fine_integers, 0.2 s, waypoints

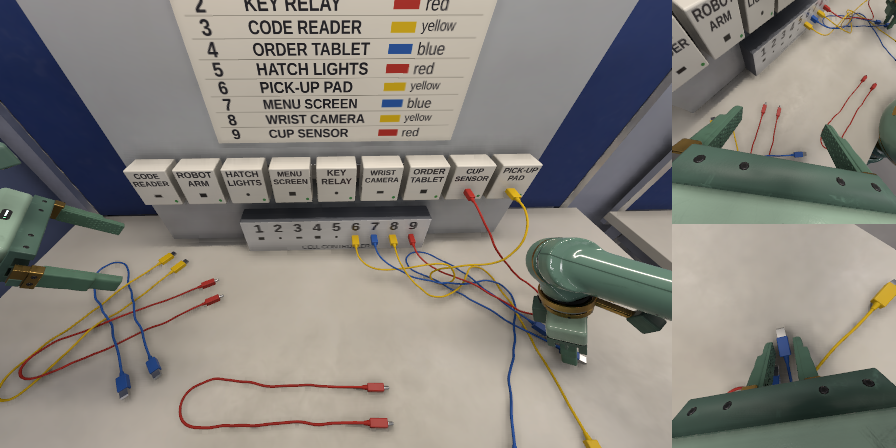R 317 -443 17, -31 -39 -87, -79 62 0, 26. L 424 316 216, 29 -57 -77, -89 -45 0, 110. Base. Head -3 44. Camera 170 -4 504, 72 -4 -70, -5 -100 0
31701,-44304,1715,11593,-23851,3091,2591,42448,31625,21554,22687,-13905,8226,11000,0,0,0,-531,7694

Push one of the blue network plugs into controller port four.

31737,-44298,1680,11593,-23852,3091,0,42434,31633,21558,22687,-13905,8226,11000,12,2,0,-534,7688
